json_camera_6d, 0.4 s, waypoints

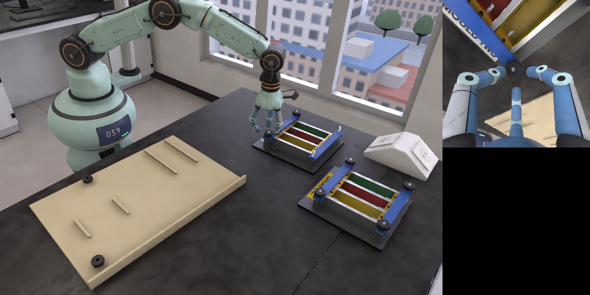R 158 -68 1185, 0 82 58, -34 55 -77, 40, tips 0 -28 147, 24 14 146, -24 14 146. Base. Camera 733, 0 -82 -58
{"arm": {"position": [0.158, -0.068, 1.185], "rotation": [0.940, 0.196, -0.280, -0.342, 0.545, -0.766], "gripper": 0.040, "thumb": [0.000, -0.028, 0.147], "index": [0.024, 0.014, 0.146], "middle": [-0.024, 0.014, 0.146]}, "base": [0.000, 0.000, 0.000]}

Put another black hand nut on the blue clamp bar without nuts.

{"arm": {"position": [0.048, -0.011, 1.085], "rotation": [0.998, 0.032, -0.050, -0.059, 0.581, -0.812], "gripper": 0.040, "thumb": [0.000, -0.028, 0.147], "index": [0.024, 0.014, 0.146], "middle": [-0.024, 0.014, 0.146]}, "base": [0.000, 0.000, 0.000]}
